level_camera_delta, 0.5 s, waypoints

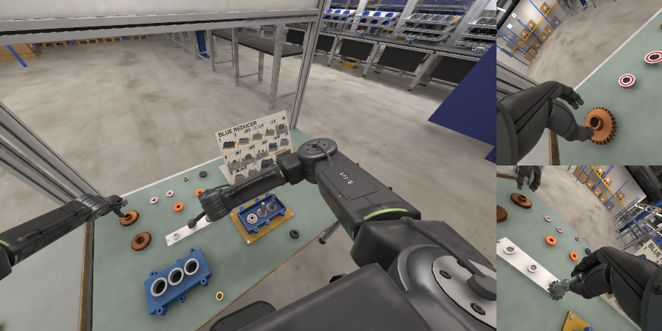R -151 564 322, -2 100 5, -54 -5 84, 6, tips 13 29 105, 20 49 106, 5 47 106, -8 36 47, -18 35 43. L -529 630 351, 0 100 0, 53 0 -85, 42, tips 13 -12 105, 20 -67 105, 5 -67 105, -9 -33 55, -18 -33 50. Base. Head -20 45. Camera 1563, 0 71 70, 100 0 0

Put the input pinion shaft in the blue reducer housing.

R639483515495500498494t501515495i498492497m499493496r500500500l501499501 L500500499500500500499t500500500r500500500l501500499 B500500500
